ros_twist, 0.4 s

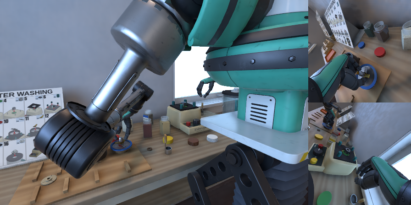R 539 -271 150, 12 24 -96, 42 87 26, 10, tips 15 35 124, 21 59 125, 4 60 125, -12 60 122, -27 62 109. L 372 289 59, 0 1 -100, -44 -90 0, 13, tips 15 -27 124, 15 -67 125, 6 -43 74, -10 -40 66, -21 -39 59. Base. Camera -214 372 343, 90 -36 -24, -38 -92 -3

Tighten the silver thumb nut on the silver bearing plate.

right_twist: {linear: {x: 0.000, y: 0.000, z: 0.000}, angular: {x: 0.00, y: 0.00, z: 0.00}}
right_gripper: {position: 0.010}
right_thumb: {thumb_x: 0.000, thumb_y: 0.000, thumb_z: 0.000}
right_index: {index_x: 0.000, index_y: 0.000, index_z: 0.000}
right_middle: {middle_x: 0.000, middle_y: 0.000, middle_z: 0.000}
right_ring: {ring_x: 0.000, ring_y: 0.000, ring_z: 0.000}
right_little: {little_x: 0.000, little_y: 0.000, little_z: 0.000}
left_twist: {linear: {x: 0.000, y: 0.000, z: -0.004}, angular: {x: 0.00, y: 0.00, z: -0.08}}
left_gripper: {position: 0.006}
left_thumb: {thumb_x: 0.000, thumb_y: -0.005, thumb_z: 0.000}
left_index: {index_x: 0.003, index_y: 0.011, index_z: 0.000}
left_middle: {middle_x: 0.000, middle_y: 0.000, middle_z: 0.000}
left_ring: {ring_x: 0.000, ring_y: 0.000, ring_z: 0.000}
left_little: {little_x: 0.000, little_y: 0.000, little_z: 0.000}
cmd_vel: {linear: {x: 0.000, y: 0.000}, angular: {z: 0.000}}
